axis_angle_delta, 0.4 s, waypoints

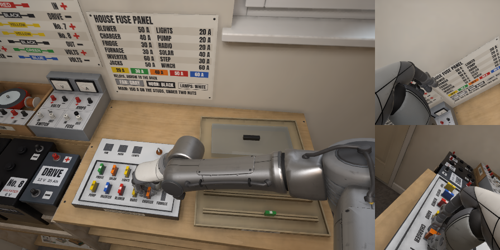R 545 -41 51, -3 7 -100, 11 99 7, 2, tips 17 43 134, 25 60 135, 6 60 135, -12 47 60. L 688 69 619, 0 0 -100, -100 0 0, 104, tips 9 10 133, 25 -112 135, 7 -113 135, -11 -113 131. Base. Camera 257 -187 711, 65 4 -76, 2 -100 -3

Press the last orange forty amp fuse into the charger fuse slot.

right position: 0.0 0.0 0.3; rotation: -0.27 0.89 -0.37 0.1; gripper: 0.0; thumb: 0.2 1.9 -0.7; index: -0.2 -1.0 -0.4; middle: 0.0 -0.8 -0.4; ring: 0.0 -0.1 0.0
left position: 0.0 0.0 0.0
base: 0.0 0.0 0.0
